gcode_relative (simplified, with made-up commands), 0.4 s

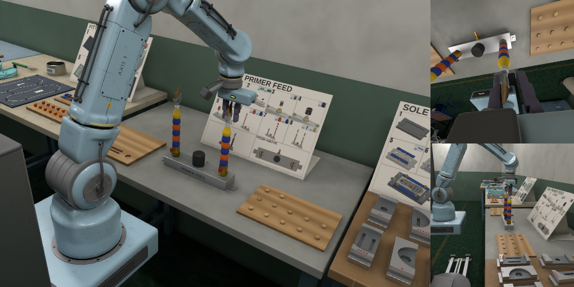R 501 -93 243, 0 0 -100, 0 -100 0, 24. Base. Camera -342 -562 662, 76 45 -47, 54 -84 7

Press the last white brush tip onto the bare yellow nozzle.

G91 G1 X-0.4 Y3.0 Z5.8
